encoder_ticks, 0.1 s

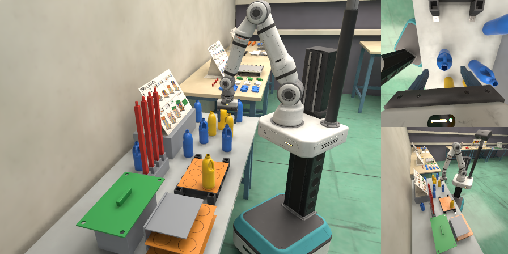R joints 57 21 143 0 17 79, 236 -267 194, 0 0 -100, 70 -71 0, 80. Torso joints 549. Base. Camera 1151 886 868, -45 -78 -43, -85 52 -5
2692,2282,3670,2052,2240,2943,80,549,0,0,2048

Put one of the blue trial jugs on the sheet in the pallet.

2692,2286,3670,2051,2236,2955,80,549,0,0,2048
